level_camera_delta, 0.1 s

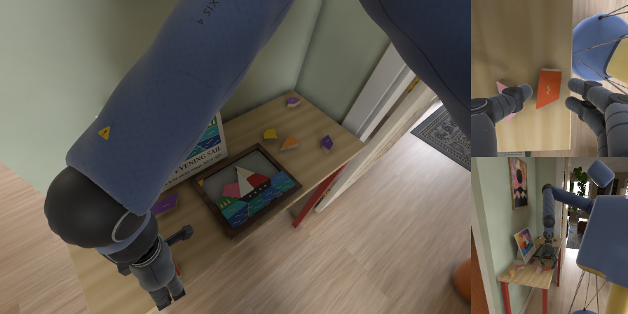R -124 580 107, 0 100 0, 52 0 -86, 50, tips 0 -37 177, 15 36 178, -15 35 178. Base. Camera 629, 5 80 60, 100 -7 0

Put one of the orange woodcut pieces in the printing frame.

R501509499500500500501t500500500i500501500m500501500 B500500500
